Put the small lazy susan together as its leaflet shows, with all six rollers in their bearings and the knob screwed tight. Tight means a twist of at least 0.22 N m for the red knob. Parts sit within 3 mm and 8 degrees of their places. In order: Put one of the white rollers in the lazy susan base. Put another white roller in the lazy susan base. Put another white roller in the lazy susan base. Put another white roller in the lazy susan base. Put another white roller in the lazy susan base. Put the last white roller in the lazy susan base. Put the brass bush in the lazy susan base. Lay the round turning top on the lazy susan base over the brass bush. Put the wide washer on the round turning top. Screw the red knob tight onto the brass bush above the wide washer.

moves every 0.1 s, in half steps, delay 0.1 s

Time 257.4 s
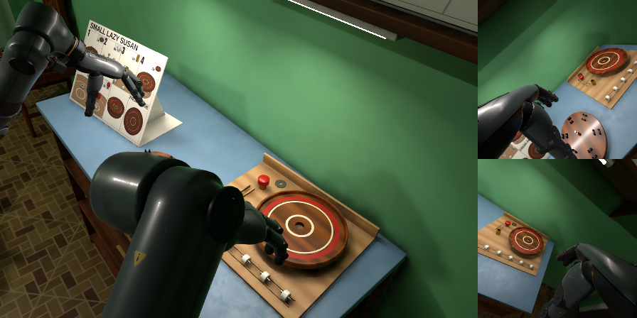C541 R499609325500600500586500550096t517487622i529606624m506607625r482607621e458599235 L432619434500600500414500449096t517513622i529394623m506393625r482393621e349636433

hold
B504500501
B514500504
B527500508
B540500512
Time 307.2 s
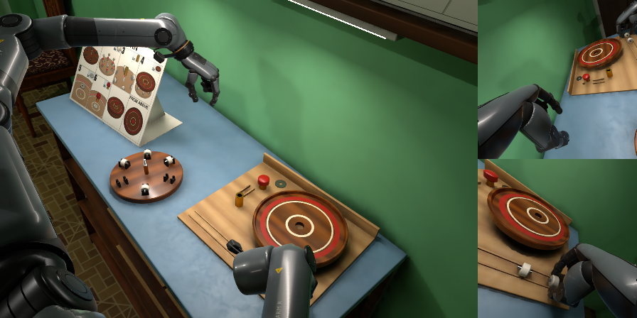C541 R532686355500600500587500549007t516529623i525562625m506544574r487540566e499612258 L480645487500600500401500514020t517479623i526428625m506456575r487460566e371594465

R500498500i499485495m500500497r500500497
R500492500m500500497r500500497
R500478500t505515496m500500497r500500497
R499460502500498500500
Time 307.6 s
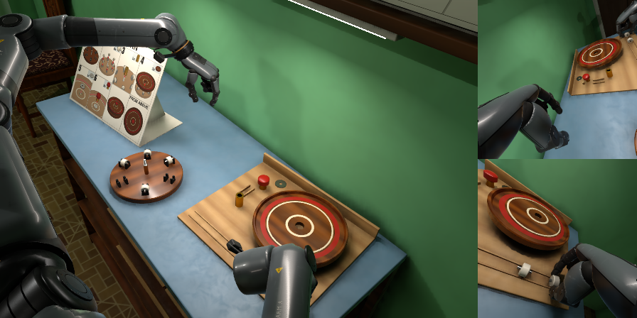C541 R532686355500600500587500549006t515530623i525561625m506544570r487540562e499612258 L480645487500600500401500514020t517479623i526428625m506456575r487460566e371594465

R492440509500496500500m500500497r500501497
R480422521500492500500
R462430542500490500500m500500497r500501498
R443456566500490500500
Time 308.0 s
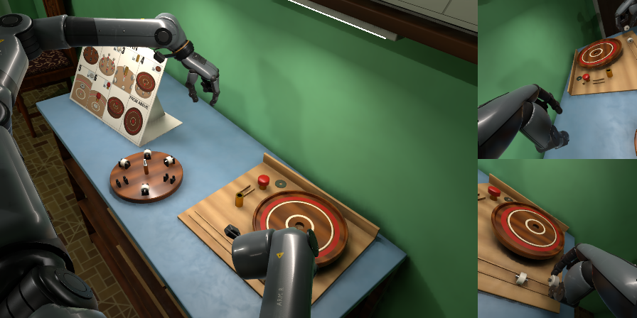C541 R530673358500600500586500552006t516530623i525561625m506544567r487541558e499606257 L480645487500600500401500514020t517479623i526428625m506456575r487460566e371594465

R433482581500490500500m500501498r500501499
R427494587500490500500
R425496585500490500500
R425498583500488500500
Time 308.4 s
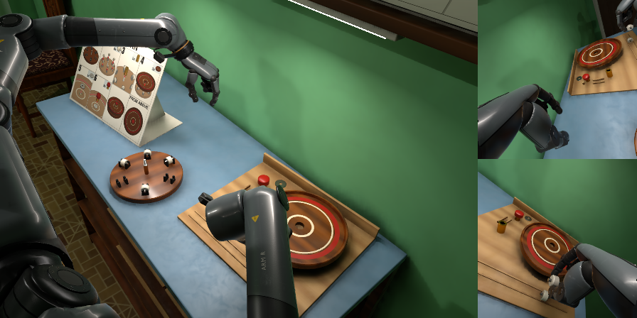C541 R517667374500600500581500558007t516530623i525561625m506545564r487542557e507617270 L480645487500600500401500514020t517479623i526428625m506456575r487460566e371594465

R426500581500488500500
R426504584500490500500
R428504585500490500500
R428500585500488500500e504530611
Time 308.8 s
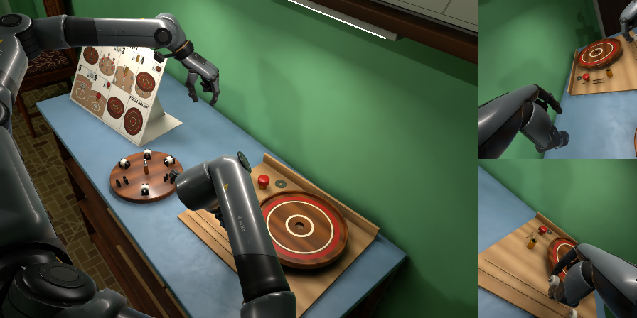C541 R501667392500600500576500564007t516530623i525561625m506545564r487542557e514627292 L480645487500600500401500514020t517479623i526428625m506456575r487460566e371594465

R429498583500488500500e495526606
R430498581502490501500e486518605
R432500582503490499500e481508602
R428502585501490498500e474506602
